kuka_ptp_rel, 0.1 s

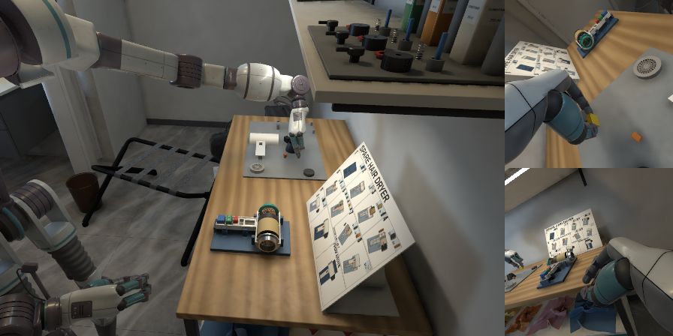R joints -4 43 -38 123 22 -9 60, 384 4 67, 8 86 -50, 97 5 25, 6, tips 22 45 153, 30 71 155, 6 71 154. L joints 40 62 -24 47 104 -82 -113, 585 758 84, 20 6 -98, -26 97 1, 11, tips 21 -35 153, 23 -78 155, 9 -55 83. Torso joints 560. Base. Camera 817 -338 728, -31 77 -56, 92 38 2

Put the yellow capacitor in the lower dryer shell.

R: PTP_REL {A1 0.05, A2 0.00, A3 -0.02, A4 -0.03, A5 0.02, A6 -0.01, A7 0.01}
R: GRIP(6.3)
L: PTP_REL {A1 -2.92, A2 1.26, A3 1.02, A4 4.79, A5 1.08, A6 1.69, A7 3.15}
L: GRIP(0.0)
